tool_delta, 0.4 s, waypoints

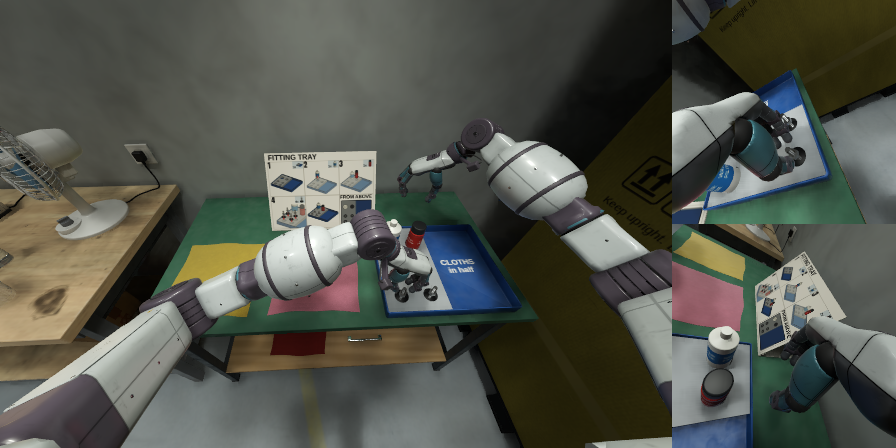R 282 492 622, 0 100 0, -90 0 44, 61, tips 21 17 153, 30 99 155, 6 99 155. L 192 578 318, 0 100 1, -98 0 -20, 24, tips 21 -35 153, 35 -80 154, 9 -80 154. Base. Head -3 46. Camera 679, 0 72 70, 100 0 0

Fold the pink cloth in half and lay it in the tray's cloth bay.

R565581504500501485499t500500500i500500500m500500500 L486582484500500499533t500517500i499482500m500483500 B500500500 E496498
